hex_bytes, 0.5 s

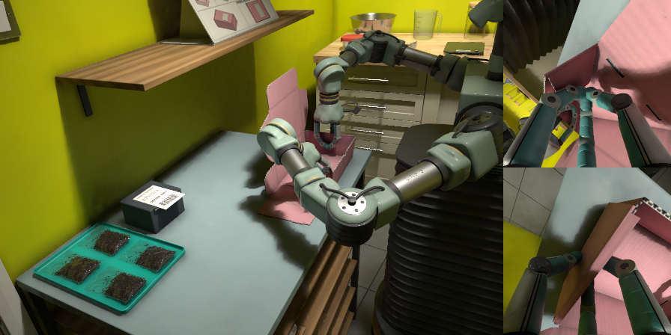R 207 576 1182, 0 100 0, -49 0 -87, 3, tips 0 -15 146, 6 4 144, -4 4 145. L 149 567 987, 51 71 48, -52 70 -49, 0, tips 0 5 147, 6 -4 146, -5 -4 147. Base. Camera 1413, -4 48 88, 100 8 0

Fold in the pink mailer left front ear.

800800800800800800E808008008008008008008008008007EF9646988006946B1D0C800800800800800800800800800800800800
